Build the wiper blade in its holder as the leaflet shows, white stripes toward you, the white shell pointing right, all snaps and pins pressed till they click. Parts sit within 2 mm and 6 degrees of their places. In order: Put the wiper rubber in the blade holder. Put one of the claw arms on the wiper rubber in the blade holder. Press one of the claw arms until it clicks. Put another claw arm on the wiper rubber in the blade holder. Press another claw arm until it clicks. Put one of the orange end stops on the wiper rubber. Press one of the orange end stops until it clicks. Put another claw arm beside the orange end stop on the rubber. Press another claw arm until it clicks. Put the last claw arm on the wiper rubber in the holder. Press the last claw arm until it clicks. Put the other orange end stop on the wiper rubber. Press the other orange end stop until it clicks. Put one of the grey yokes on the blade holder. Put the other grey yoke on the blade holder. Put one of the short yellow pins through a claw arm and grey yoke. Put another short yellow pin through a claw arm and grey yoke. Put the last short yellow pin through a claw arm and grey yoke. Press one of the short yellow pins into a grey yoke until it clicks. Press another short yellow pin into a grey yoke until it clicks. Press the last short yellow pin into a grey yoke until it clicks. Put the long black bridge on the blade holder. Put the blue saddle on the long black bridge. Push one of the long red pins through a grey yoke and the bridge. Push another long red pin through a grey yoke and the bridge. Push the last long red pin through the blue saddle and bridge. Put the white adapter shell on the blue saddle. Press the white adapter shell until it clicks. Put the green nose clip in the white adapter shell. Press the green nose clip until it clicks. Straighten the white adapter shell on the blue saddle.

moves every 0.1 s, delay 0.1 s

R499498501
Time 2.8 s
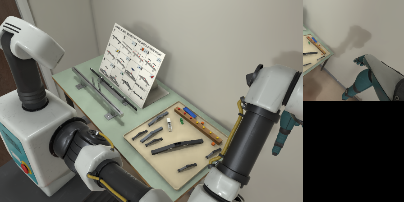C544 R577617343500600500563500577096t515488623i521606624m504606625r487607622l472604602e512622292

R499496501e501500501
R499491500e500494500
R498484500e498485498
R498477500e496476497
R498471500e493466496
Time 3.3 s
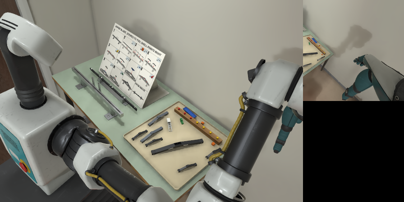C544 R576614343500600500563500577096t515488623i521606624m504606625r487607622l472604602e512619292

R499467501e489456496
R500467502e489455497
R500470502e495465498
R500473502e498472499
R500475502e500475499
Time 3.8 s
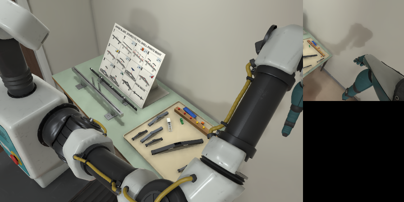C544 R576599343500600500563500577096t515488623i521606624m504606625r487607622l472604602e507598290

R500475502e500476499
R500475502e500476499
R500474502e500474500
R500475502e501476500
R500474502e500475500
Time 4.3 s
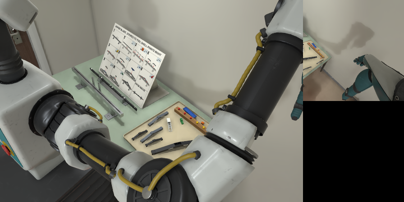C544 R576587343500600500563500577096t515488623i521606624m504606625r487607622l472604602e505584289

R500476502e501477500
R500478502e502481500
R500482502e507492499
R500488502e508499500
Re506502500
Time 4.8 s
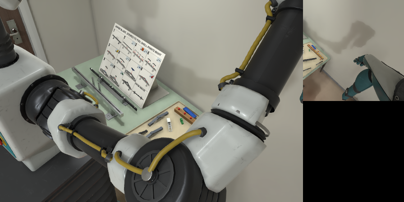C544 R577577343500600500563500577096t515488623i521606624m504606625r487607622l472604602e506573289

hold
hold
hold
hold
hold
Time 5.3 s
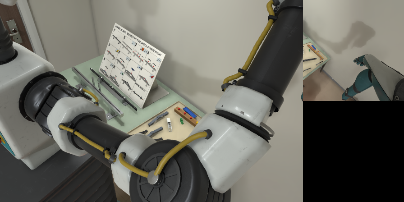C544 R577577343500600500563500577096t515488623i521606624m504606625r487607622l472604602e507574289

R499499502
R501502503
R503507504499501501500
R506512505
R508516506498502502500
R510521508497502502500
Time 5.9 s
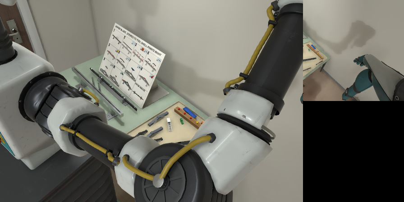C544 R578580344499600499564501577096t515488623i521606624m504606625r487607622l472604602e509577289

R511526510496502503500
R512530512497503503500
R513534513497503503500
R513538516496504503500
R512541517495504503500
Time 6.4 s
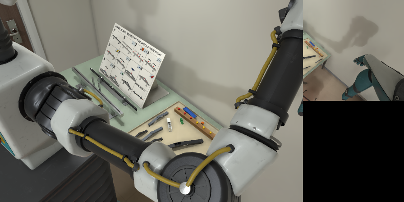C544 R584594348494600495567508574096t515488623i521606624m504606625r487607622l472604602e516587294

R511545519495505503500e515533516
R509548521496505503500e516542520
R507551524496505503500e515546523
R505551525496506503500
R503553527496507502500
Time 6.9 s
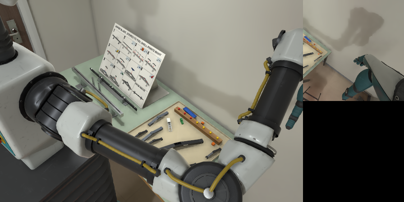C544 R589617357488599489572517567096t515488623i521606624m504606625r487607622l472604602e523604302

R501552528497508501500
R499552528497508500500
R497552527498510500500
R496551527498512499500
R495551526498513498500
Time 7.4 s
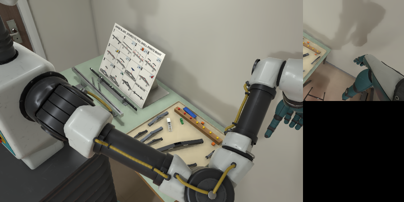C544 R590643370483598486580522556096t515488623i521606624m504606625r487607622l472604602e525627315

R494548526499514496500
R492546524499515496500
R490543521499515495500
R488539519499515495500
R486535517499514494500
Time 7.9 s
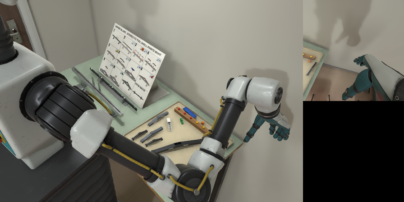C544 R587667382485598488592518535096t515488623i521606624m504606625r487607622l472604602e518650330

R484531516499514494500
R482530515499513495500
R481525514499512495500
R481522513499511495500
R481518511499510495500
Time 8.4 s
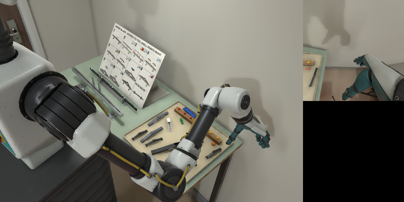C544 R580683389491599490599510512096t515488623i521606624m504606625r487607622l472604602e505665342

R482516510499509496500
R482513508500508496500
R484510507500507496500
R486507506500506497500
R488506505499505498500
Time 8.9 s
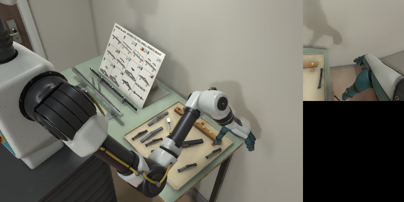C544 R572691394497599490600503497096t515488623i521606624m504606625r487607622l472604602e494673350

R490504504499504498500
R492502503
R495500502500501499500
hold
hold
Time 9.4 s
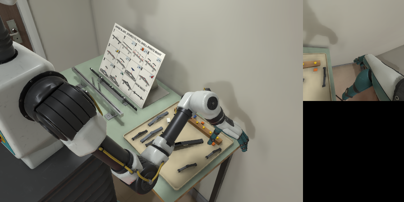C544 R569694396499599489600500491096t515488623i521606624m504606625r487607622l472604602e488675354

hold
hold
hold
R498497500
R498496500
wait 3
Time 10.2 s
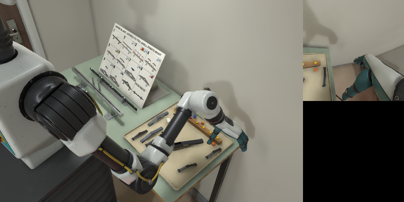C544 R568693396499599490600500491096t515488623i521606624m504606625r487607622l472604602e488676354

hold
B499504506
B496510516
B493517528
B490523539
B488530549
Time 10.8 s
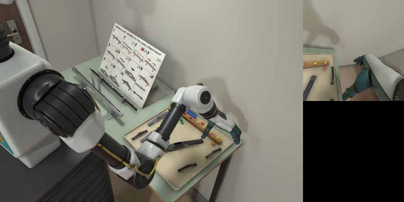C544 R562694406500599490600500497096t515488623i521606624m504606625r487607622l472604602e485676358

B485535558
B483539566
B481543572
B479546578
B479547580
